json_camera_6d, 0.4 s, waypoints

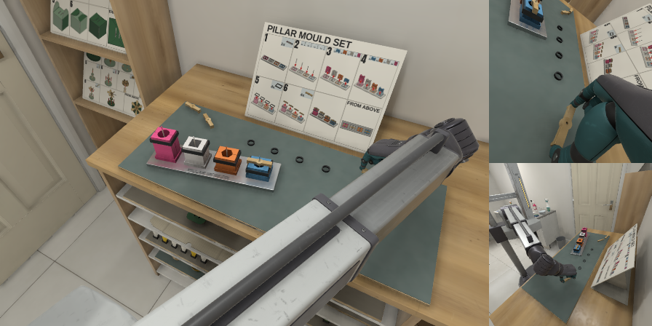R 339 32 841, 2 67 74, -60 -58 55, 36, tips 15 8 122, 15 86 123, 7 32 70, -8 28 65, -17 31 56. Base. Camera 710, -3 -67 -74
{"arm": {"position": [0.339, 0.032, 0.841], "rotation": [-0.799, 0.457, -0.391, -0.601, -0.581, 0.549], "gripper": 0.036, "thumb": [0.015, 0.008, 0.122], "index": [0.015, 0.086, 0.123], "middle": [0.007, 0.032, 0.070], "ring": [-0.008, 0.028, 0.065], "little": [-0.017, 0.031, 0.056]}, "base": [0.000, 0.000, 0.000]}

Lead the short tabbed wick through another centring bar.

{"arm": {"position": [0.329, 0.018, 0.829], "rotation": [-0.788, 0.472, -0.395, -0.615, -0.572, 0.543], "gripper": 0.021, "thumb": [0.016, 0.022, 0.120], "index": [0.016, 0.073, 0.123], "middle": [0.007, 0.032, 0.070], "ring": [-0.008, 0.028, 0.064], "little": [-0.016, 0.030, 0.057]}, "base": [0.000, 0.000, 0.000]}
